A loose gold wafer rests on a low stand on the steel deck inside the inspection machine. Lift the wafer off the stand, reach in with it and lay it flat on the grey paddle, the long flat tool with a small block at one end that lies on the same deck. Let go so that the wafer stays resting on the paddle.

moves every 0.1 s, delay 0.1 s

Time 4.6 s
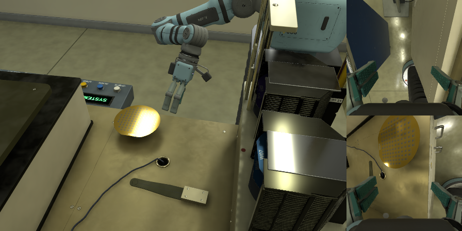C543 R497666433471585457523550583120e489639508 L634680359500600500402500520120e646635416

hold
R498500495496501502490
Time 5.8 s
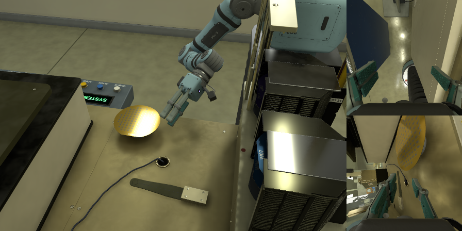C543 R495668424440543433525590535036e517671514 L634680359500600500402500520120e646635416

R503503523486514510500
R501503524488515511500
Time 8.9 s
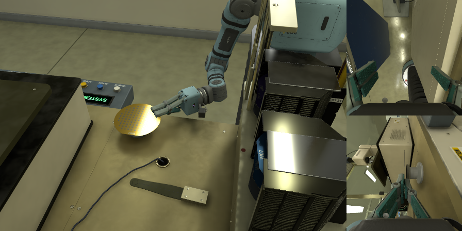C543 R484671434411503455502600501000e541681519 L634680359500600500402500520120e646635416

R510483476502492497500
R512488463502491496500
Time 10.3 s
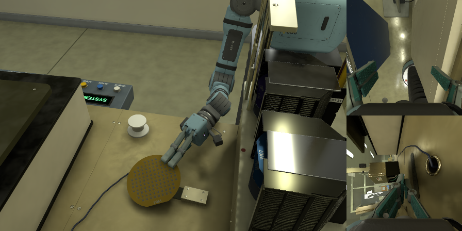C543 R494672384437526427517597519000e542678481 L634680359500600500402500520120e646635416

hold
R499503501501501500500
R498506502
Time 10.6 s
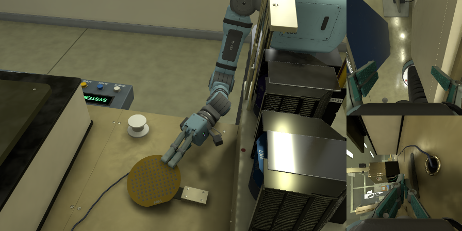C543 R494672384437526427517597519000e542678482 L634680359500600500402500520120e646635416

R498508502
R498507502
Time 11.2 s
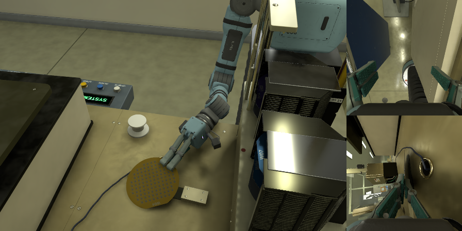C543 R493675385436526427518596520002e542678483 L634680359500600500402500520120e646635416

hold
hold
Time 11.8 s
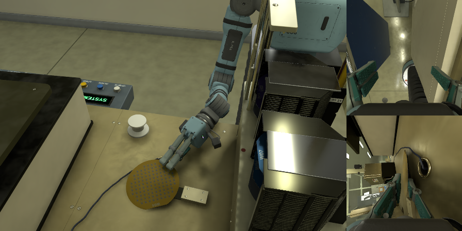C543 R494676385437529428520596522016e541678482 L634680359500600500402500520120e646635416

R502504503505500496500
R502504502505500496500
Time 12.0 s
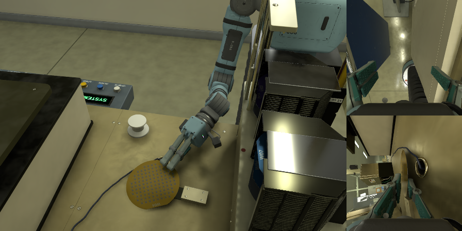C543 R494677386438535430523594526016e541678482 L634680359500600500402500520120e646635416

R502503502504500497500
R502502502502500498500
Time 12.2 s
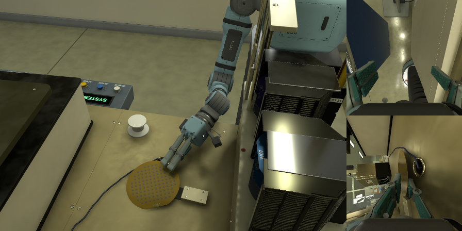C543 R495678386439538430525593529016e541678481 L634680359500600500402500520120e646635416

R501501501
R500501500501500499500
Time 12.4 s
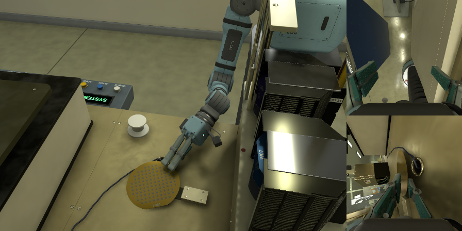C543 R495678387440540431527592530016e541678481 L634680359500600500402500520120e646635416

hold
hold
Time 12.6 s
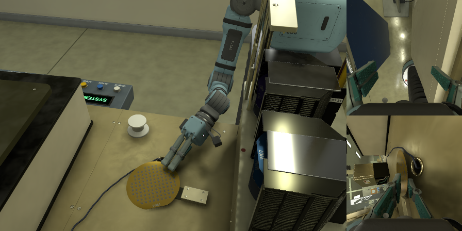C543 R495678387440541431527591531016e540678481 L634680359500600500402500520120e646635416

R501500500504500496500
R502500500509500491500
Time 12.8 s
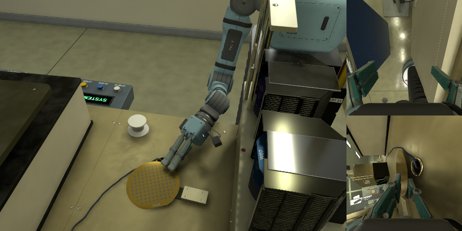C543 R495679387440542432528591532016e540677481 L634680359500600500402500520120e646635416

R503499502509500491500
R504499504508500493500
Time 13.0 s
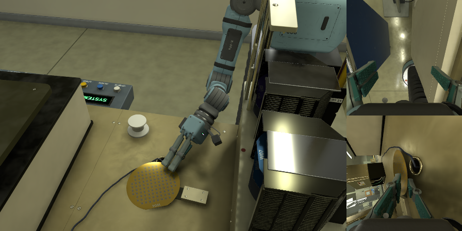C543 R496678387444551435534586538016e539676478 L634680359500600500402500520120e646635416

R506499506
R507499507
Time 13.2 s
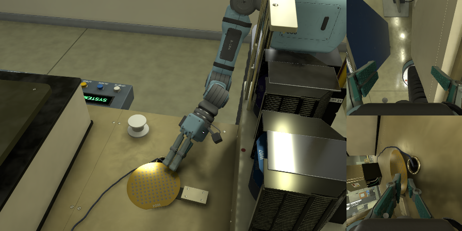C543 R497678388446556438538583542016e538675476 L634680358500600500402500520120e646635416

R506498507500498500500
R506494506500496500510
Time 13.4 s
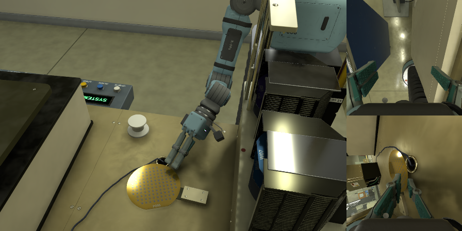C543 R498678389446557438538582542016e538675476 L634680359500600500402500520120e646635416

R506488507501495500500
R506481508501493500526
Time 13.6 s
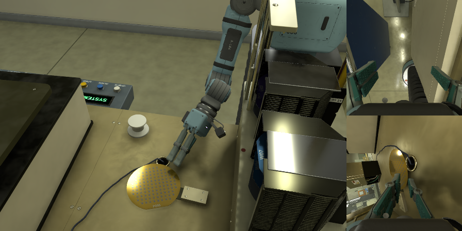C543 R499677390448557436536582543019e538676478 L634680359500600500402500520120e646635416

R508472509500492500500
R508465509500492500536
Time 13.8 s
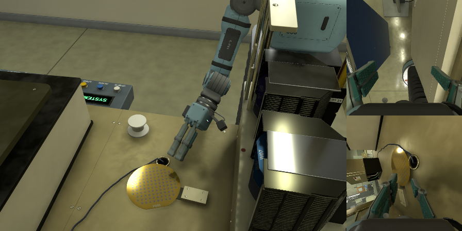C543 R501672393452557433533582546042e536675479 L634680359500600500402500520120e646635416

R508463508500493500500
R507465507500494499532
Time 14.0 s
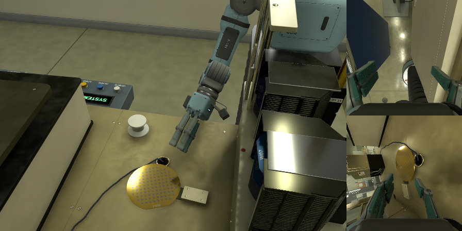C543 R503664395456557431531582548061e532674478 L634680359500600500402500520120e646635416

R505473505500496499500
R502482502500497500500
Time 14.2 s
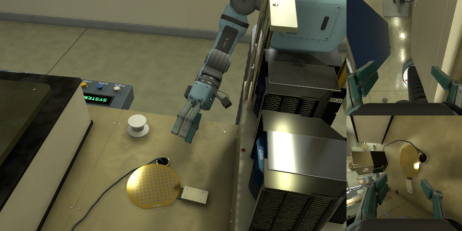C543 R504658396458557429529582549081e528671476 L634680359500600500402500520120e646635416

R501490501
hold
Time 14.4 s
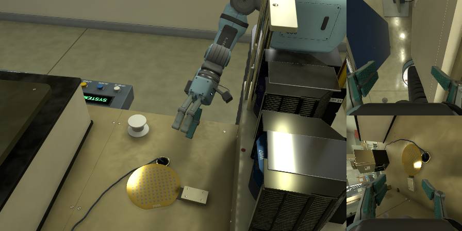C543 R505654397460557428528582549085e526669474 L634680359500600500402500520120e646635416

hold
hold
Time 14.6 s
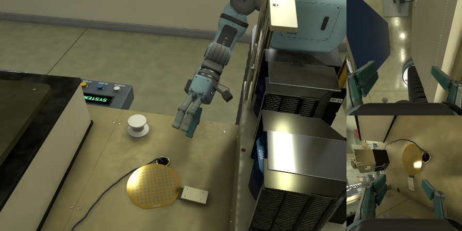C543 R505654397460557428528582549085e526669474 L634680359500600500402500520120e646635416

hold
hold
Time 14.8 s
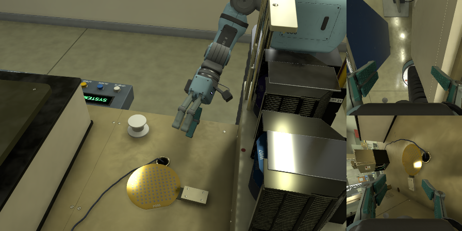C543 R505654397460557428528582549085e526669474 L634680359500600500402500520120e646635416

hold
hold
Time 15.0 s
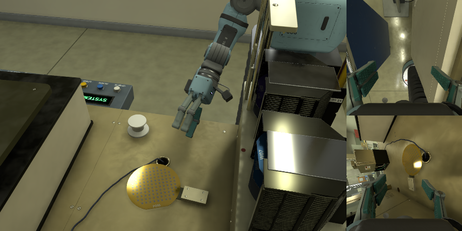C543 R505654397460557428528582549085e526669474 L634680359500600500402500520120e646635416

hold
hold
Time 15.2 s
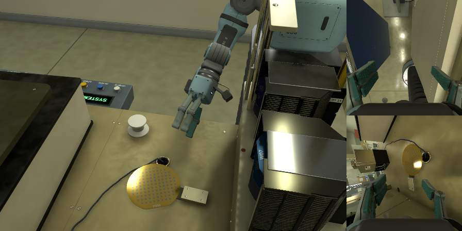C543 R505654397460557428528582549085e526669474 L634680359500600500402500520120e646635416

done
